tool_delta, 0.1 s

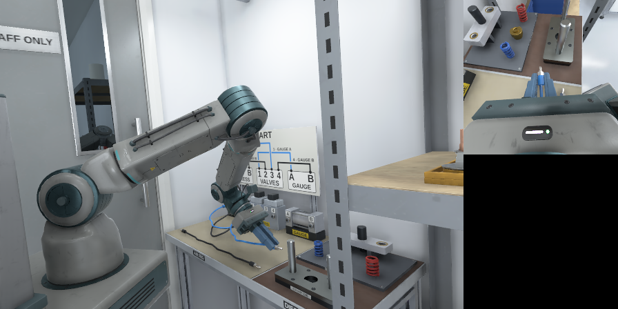R 89 331 803, 58 67 -47, -63 -1 -78, 13. Base. Camera 389, -1 8 100, 100 8 0

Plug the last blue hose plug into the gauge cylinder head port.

R517477470519502480487 B500500500
